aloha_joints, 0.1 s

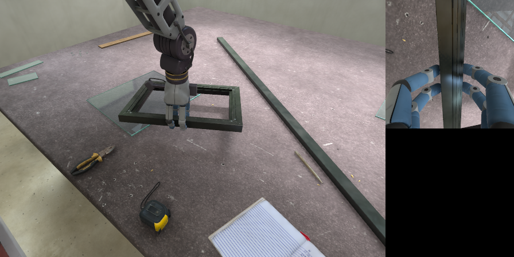R joints -1 41 105 1 32 -31, 809 16 106, 3 1 -100, 86 52 3, 32, tips 19 -21 145, 18 27 147, -18 26 147, -18 -22 144. Torso joints 473. Camera 414 -342 549, 59 46 -67, 62 -78 1
[-0.024, 0.715, 1.836, 0.022, 0.558, -0.537, 0.25, 0.019, -0.021, 0.145, 0.018, 0.027, 0.147, -0.018, 0.026, 0.147, -0.018, -0.022, 0.144, 0.473]

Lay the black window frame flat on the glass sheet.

[-0.076, 0.735, 1.782, 0.050, 0.570, -0.734, 0.14, 0.019, 0.005, 0.134, 0.018, -0.019, 0.121, -0.018, -0.019, 0.121, -0.018, 0.012, 0.129, 0.473]
